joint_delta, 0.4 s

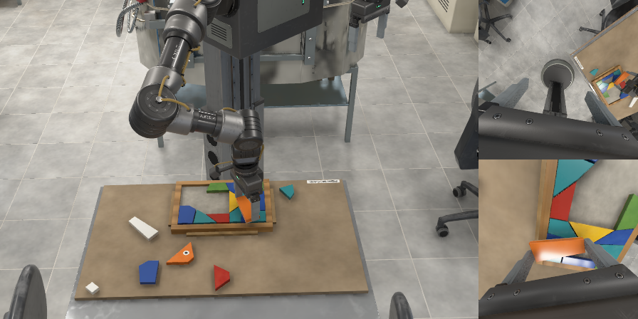R joints 59 57 -93 117 -71 -28 72, 356 -357 76, 1 -1 -100, -96 28 -1, 97. L joints 135 12 -110 126 -56 30 -154, 379 79 437, 0 0 -100, 0 -100 0, 110. Torso joints 935. Base. Camera 1272 -1156 1172, -60 51 -61, 66 75 -2

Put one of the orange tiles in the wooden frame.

R417573490602542420722490 L499501499499500499498500 B500500500
